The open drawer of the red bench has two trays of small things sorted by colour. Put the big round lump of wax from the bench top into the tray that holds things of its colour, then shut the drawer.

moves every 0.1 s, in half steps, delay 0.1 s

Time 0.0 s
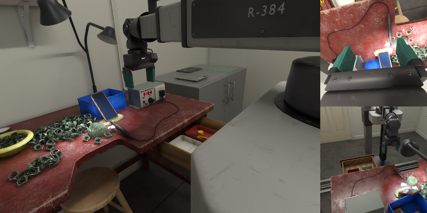C522 R480545423500600500430500429094e492496401

hold
R500504500
R500512500e500512500
R500526500e500526500
R500540500e500538500
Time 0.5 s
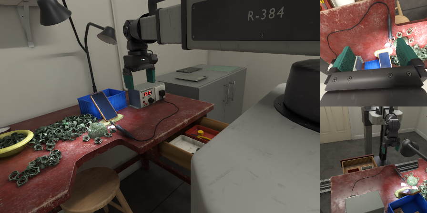C522 R480546423500600500430500429094e492497401

R500550500e500546500
R500558500e500546500
R500558500e500546500
R500558500e500546500
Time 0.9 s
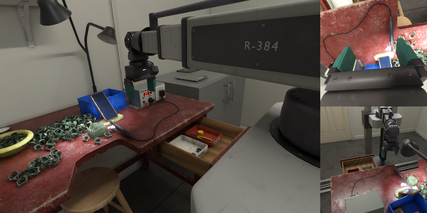C522 R480556423500600500430500429094e492506401

R500560500e500546500
R500558500e500546500
R500560500e500546500
R500560500e500546500
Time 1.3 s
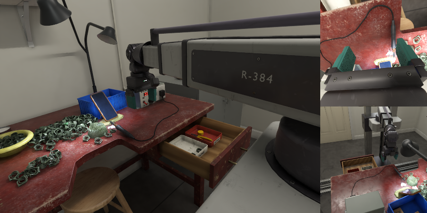C522 R480566423500600500430500429094e492516401

R500560500e500546500
R500560500e500546500
R500558500e500544500
R500556500e500546500
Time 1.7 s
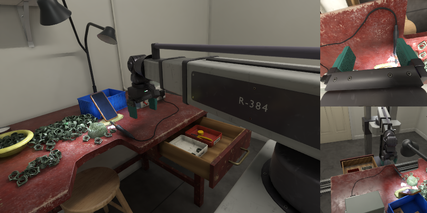C522 R480576423500600500430500429094e492526401

R500550500e500546500
R500536500e500536500
R500518500e500518500
hold
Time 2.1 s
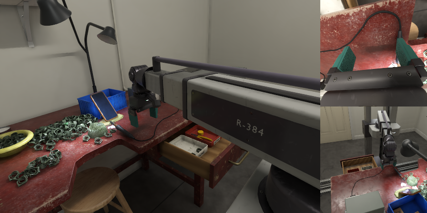C522 R480584423500600500430500429094e492535401

hold
R490498499498510504500
R479498501497524509500
R466498503494542516500
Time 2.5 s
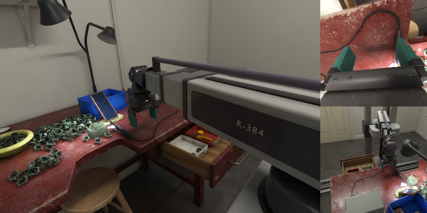C522 R478584423498600499426498432094e492536401

R456496502489554524500
R446494501484564527500
R441490505480570527500
R438488504474572526500
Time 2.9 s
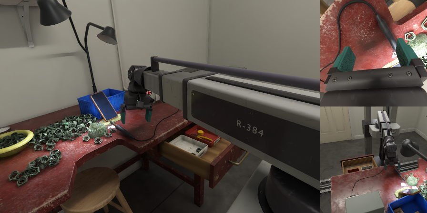C522 R469583423481598495407480468094e491536404

R438484504471572526500
R436482504469572522500
R433482503464572518500
R429484505461574513500
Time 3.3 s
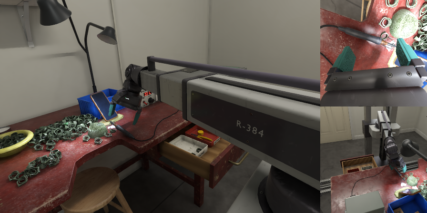C522 R455580424461592490410464524094e488536407

R428486506459574507500
R425492506461574499500
R422500508463574491500
R426506507467568486500
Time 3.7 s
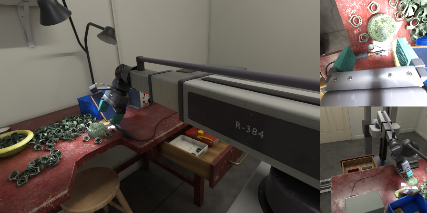C522 R440578425453588489439477575094e479535410

R435508506471560485500
R450506504480546487500
R466504503486532490500
R484502501494516494500
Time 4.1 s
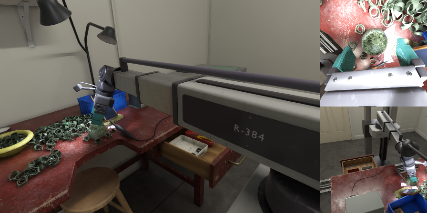C522 R428580426458590490472498596094e464536412

R496500500497506499500
R500500500
hold
R500502500
R500512500e500512500
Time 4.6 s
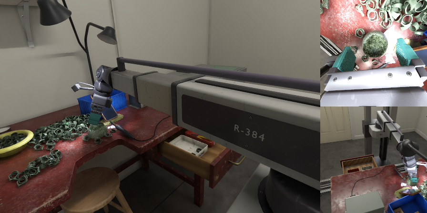C522 R426580426459591490476500597094e462536412

R500528500e500528500
R498542501e497540499
R498550501e497546499
R500548500e499546498
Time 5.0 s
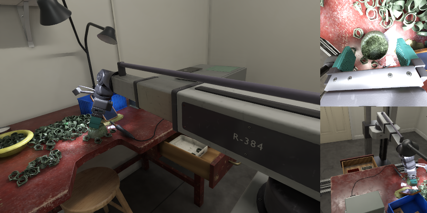C522 R426585426459591490476500597094e462541412

R502536499e502536499
R500518500e502518499
R500504500
hold
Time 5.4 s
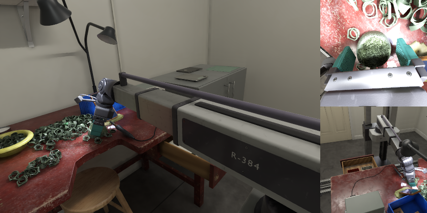C522 R426592426459590490476500597094e462548412

hold
hold
R500500500500500500474
hold
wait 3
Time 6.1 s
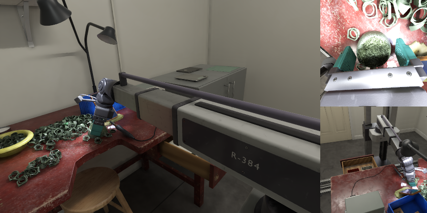C522 R426592426459591490476500597086e462548412

hold
hold
hold
R498498501500500504500
R497490499497500514490
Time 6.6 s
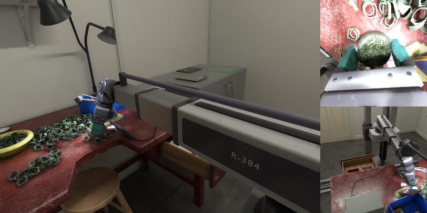C522 R426592426459590490476500597076e462548412

R496478498493500526500
R494460499490500540500
R496446498488500551500
R503436498488502555500
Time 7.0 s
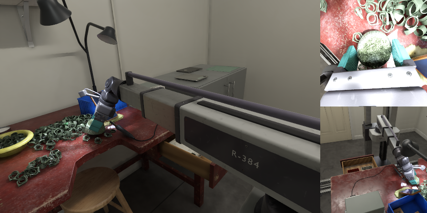C522 R425586426440579485476500597075e467548413

R523440499491510549500
R553452501492518536500
R577470501495524522500
R594486501499528510500
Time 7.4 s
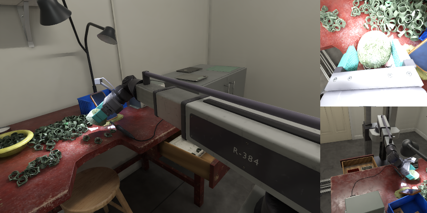C522 R432575426418556488485500599075e483548412

R602496503499530503500
R609502503499532498500
R614506503500534496500
R617506501501536494500
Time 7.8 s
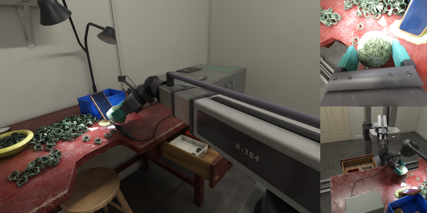C522 R454575427416555506507500600075e503548403

R620508501500536493500
R624512501497536492500
R627514501496536491500
R627514501498536489500
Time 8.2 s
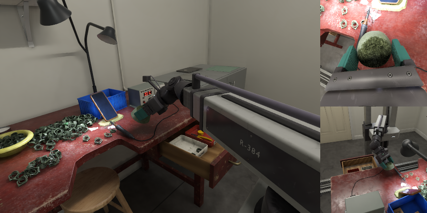C522 R480576427423558526533500595075e522548392

R626516500497536488500
R625520498493536485500
R622526497489536483500
R618532498484534479500
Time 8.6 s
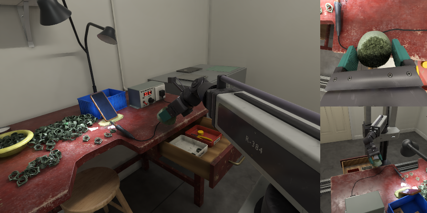C522 R506580427437565542556500583075e539548382

R600542500477530472500
R565550501470520465500
R530548502469508463500
R510536501473502470500
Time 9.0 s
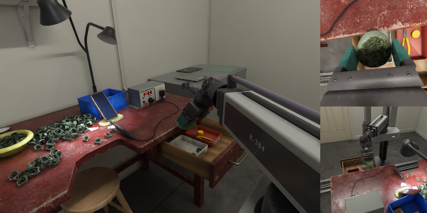C522 R523588426459582539569500572075e547548381

R503522501481500479500
hold
hold
hold
